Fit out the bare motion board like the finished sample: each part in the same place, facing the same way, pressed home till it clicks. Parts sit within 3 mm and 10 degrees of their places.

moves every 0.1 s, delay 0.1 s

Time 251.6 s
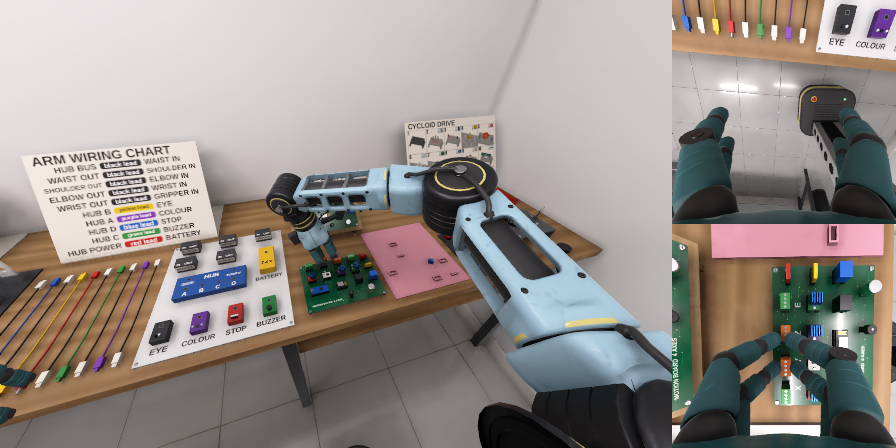C540 R494614352536593511526501404000t519493629i519505627m481513631r481490631e545548319 L390580262500600499594500534112t519566631i519434631m481434631r481566631e375555194

Rt500523484m500459470r500540469
Rt500516490i500477483m500466478r500533477
Rt500510495i500485491m500474486r500526485
Rt500503498i500494496m500482492r500517491
Rt500497501i500503501m500492497r500508497
Rt500495502i500507502m500495498r500504498
Ri500506503
Rt500503499i500496499m500487495r500513495
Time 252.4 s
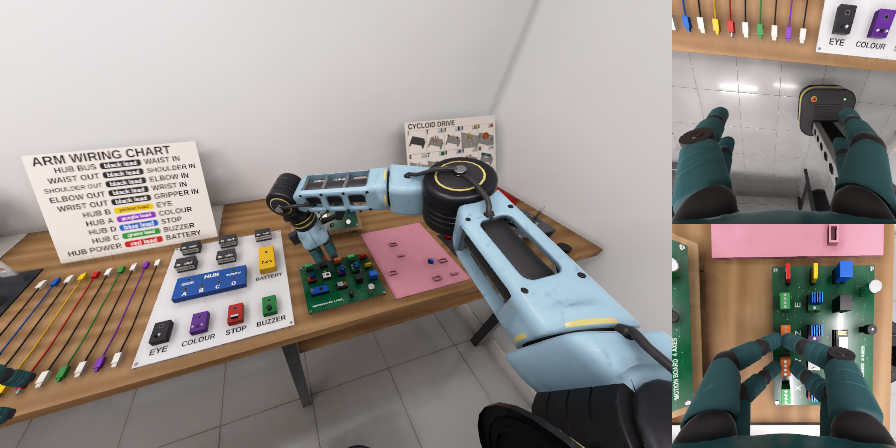C540 R494614352536593511526501404001t519490629i519507627m481513631r481489631e545548319 L390580262500600499594500534112t519566631i519434631m481434631r481566631e375555194

Rt500517491i500477486m500471483r500529482
Rt500527483i500464471m500458469r500541468
Rt500522485i500470475m500460470r500539469
Rt500515491i500478484m500467479r500532478
R502501500499500501500t500509496i500486492m500475487r500525486
R502503500t500503499i500495497m500484493r500516492
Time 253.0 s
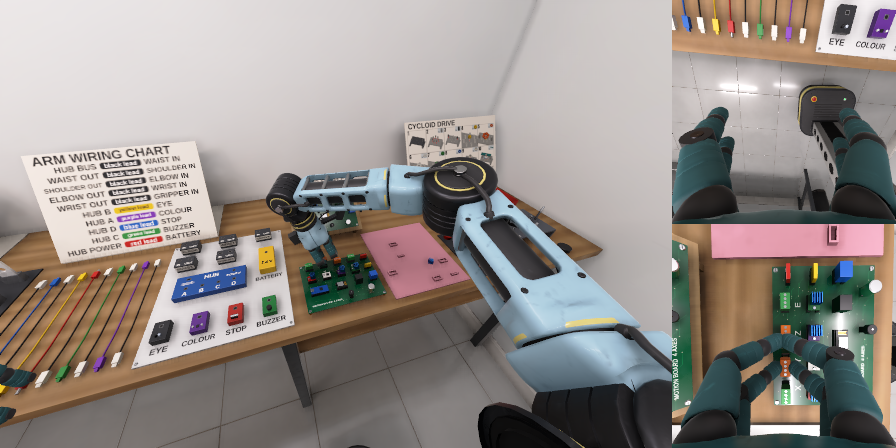C540 R495614352536593510526500404000t519493627i519504626m481512631r481490631e545548319 L390580262500600499594500534112t519566631i519434631m481434631r481566631e375555194

R502505499t500496502i500504502m500493497r500507497
R501506499t500495502i500507502m500495498r500504498
R501507499i500506502
R501506499t500507497i500491496m500482492r500518492
Rt500520489i500473483m500467480r500533479
